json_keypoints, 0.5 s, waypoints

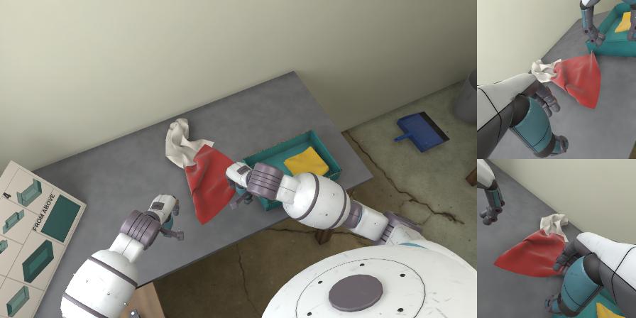R 613 -116 872, -4 -1 -100, 100 -1 -4, 52, tips 21 21 153, 30 94 155, 6 94 155. L 650 123 845, -2 0 -100, -83 56 2, 52, tips 21 -22 153, 30 -94 155, 6 -94 155. Base. Camera 112 144 2007, 46 -24 -85, -51 -86 -4
{"right": {"points": [617.5, -115.5, 991.6, 577.0, -115.9, 873.0, 649.1, -116.4, 870.3], "thumb": [20.9, 21.4, 153.1], "index": [29.7, 93.9, 154.9], "middle": [5.7, 94.0, 154.5]}, "left": {"points": [652.4, 122.6, 964.6, 620.7, 143.2, 845.2, 680.2, 103.1, 844.1], "thumb": [20.8, -21.9, 153.4], "index": [30.0, -94.3, 154.9], "middle": [5.8, -93.7, 154.7]}, "base": [0.0, 0.0, 0.000]}

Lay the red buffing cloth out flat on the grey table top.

{"right": {"points": [617.5, -115.5, 991.5, 577.0, -115.9, 872.9, 649.0, -116.5, 870.2], "thumb": [21.0, 21.5, 153.2], "index": [29.7, 93.5, 154.6]}, "left": {"points": [644.4, 99.5, 959.6, 607.7, 116.9, 841.0, 673.1, 86.2, 838.3], "thumb": [21.0, -21.3, 153.4], "index": [30.0, -93.8, 154.8], "middle": [5.8, -93.5, 154.7]}, "base": [-0.5, -0.7, 0.000]}
